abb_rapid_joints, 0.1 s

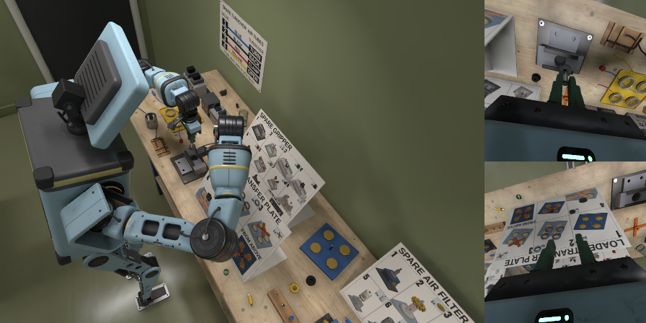R joints 130 52 -89 108 -68 105 -121, 407 -262 319, 1 0 -100, 0 100 0, 40. L joints 99 24 -79 106 88 -100 83, 413 61 159, 1 0 -100, -1 100 0, 11. Torso joints 493. Base. Camera 77 -789 1170, 36 50 -79, 86 -51 6
T_ROB_R: MoveAbsJ [129.5,52.4,-89.2,108.1,-68.4,104.7,-121.4], vmax, fine, tool0;
T_ROB_R: g_MoveTo 39.6;
T_ROB_L: MoveAbsJ [98.6,23.6,-79.0,106.4,87.8,-99.9,82.8], vmax, fine, tool0;
T_ROB_L: g_MoveTo 11.1;
Set_torso [493.4];
Set_base [0.0,0.0,0.0];

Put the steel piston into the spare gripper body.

T_ROB_R: MoveAbsJ [129.5,52.4,-89.2,108.1,-68.3,104.7,-121.4], vmax, fine, tool0;
T_ROB_L: MoveAbsJ [96.7,22.1,-80.3,105.6,85.3,-98.2,83.1], vmax, fine, tool0;
T_ROB_L: g_MoveTo 7.3;
Set_base [0.0,-0.1,0.0];
